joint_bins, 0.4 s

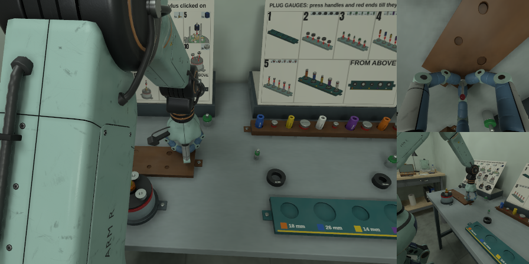R joints 6 32 101 1 39 -16, 489 -52 894, 0 0 -100, 99 17 0, 11, tips 0 -13 131, 12 7 132, -12 7 132. Torso joints 280. Base. Camera 27 -127 1467, 69 6 -72, 6 -100 -2

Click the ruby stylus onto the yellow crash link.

128 125 129 128 130 128 0 128 130 127 125 126 126 131 126 125 128 128 128 128
